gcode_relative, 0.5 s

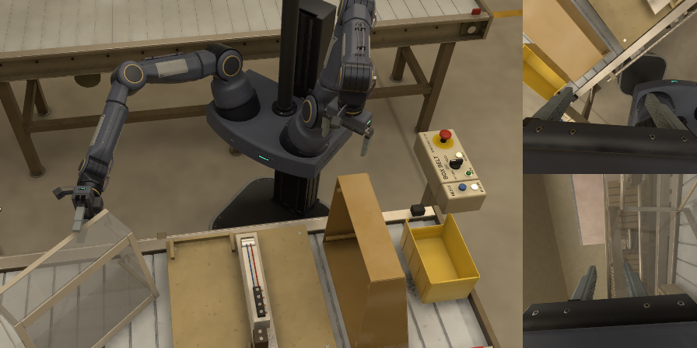R 823 -85 302, 81 59 1, 1 1 -100, 40. L 249 370 457, 0 0 -100, 0 -100 0, 110. Camera 1305 833 1628, -54 -37 -76, -59 81 2

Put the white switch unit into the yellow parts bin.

T1 G91 G1 X-66.6 Y-67.2 Z12.3
T2 G91 G1 X-0.2 Y-0.4 Z0.1
